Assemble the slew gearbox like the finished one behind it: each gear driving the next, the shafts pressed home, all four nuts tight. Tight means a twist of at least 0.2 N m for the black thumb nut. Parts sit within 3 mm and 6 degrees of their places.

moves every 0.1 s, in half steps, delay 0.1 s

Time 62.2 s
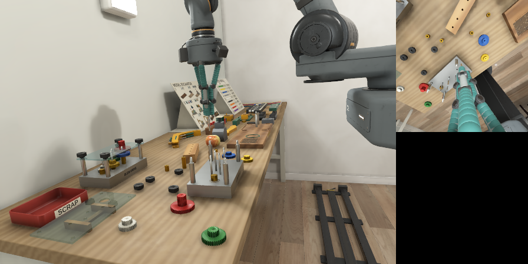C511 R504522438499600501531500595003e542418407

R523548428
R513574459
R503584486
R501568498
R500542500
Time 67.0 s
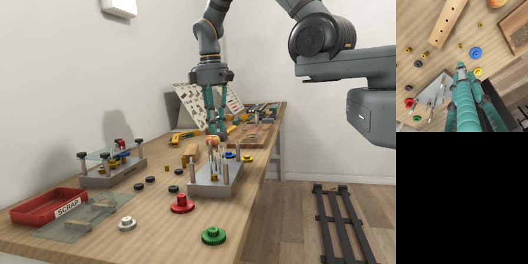C511 R508540459500600499530501595026e536427427

R501540591
R503538588502500501500
R500534580
R500528564
R500520543
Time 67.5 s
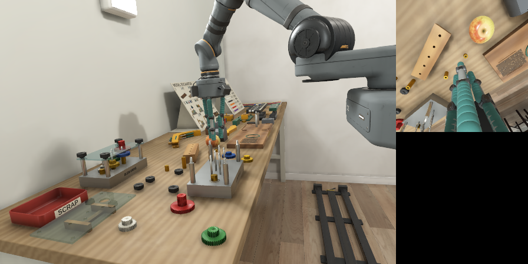C511 R508549480501600499530501595026e534437443

R501510523
R500504509
hold
hold
hold
R499510502
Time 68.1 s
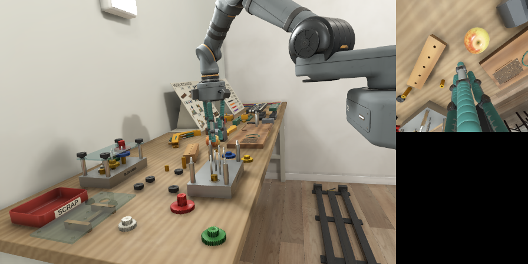C511 R508551485500600500530500595026e534440448

R501524503
R501538503
R500546500
R500536500
R500522500
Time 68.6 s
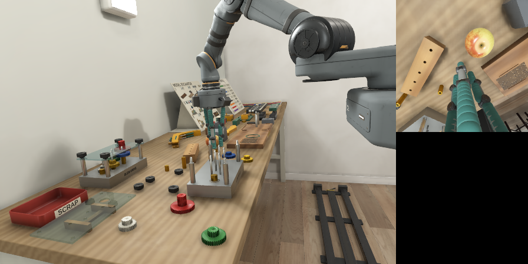C511 R508559485500600500530500595026e532445450

R500510500
hold
hold
R500500500500500500474
hold
hold
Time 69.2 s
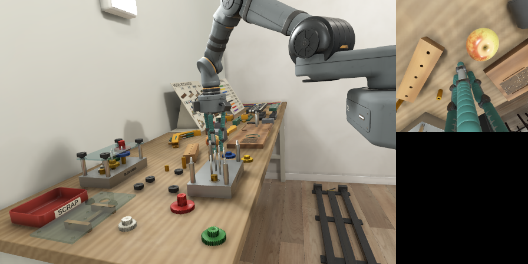C511 R508562485500600500530500595024e532447451

hold
hold
hold
hold
hold
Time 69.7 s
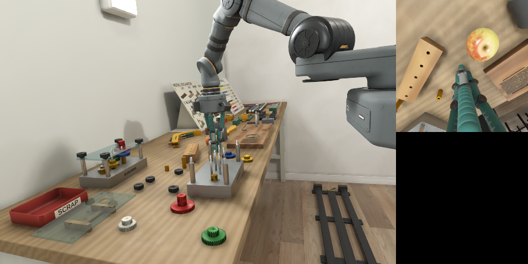C511 R508562485500600500530500595011e532446451

hold
hold
R500478500
R499452497
R500430479500498500500
R499422459500496500500
